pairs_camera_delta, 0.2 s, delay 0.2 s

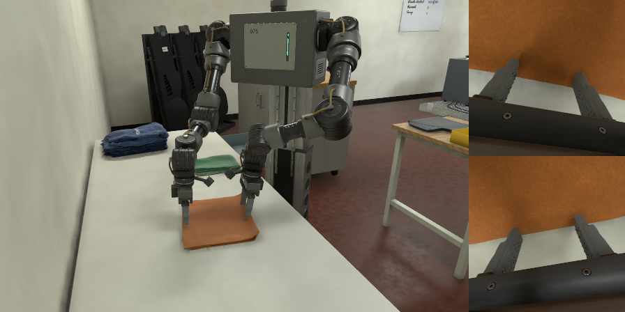R -171 206 1150, -3 93 36, 17 36 -92, 70. L 40 185 1183, -15 93 33, -17 -35 92, 72. Base. Camera 1446, -2 -93 -36

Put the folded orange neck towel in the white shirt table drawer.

R: position x=+1 y=+11 z=+4 | L: position x=+0 y=+12 z=+5 | base forward=+0 left=+0 turn_left=+0.0
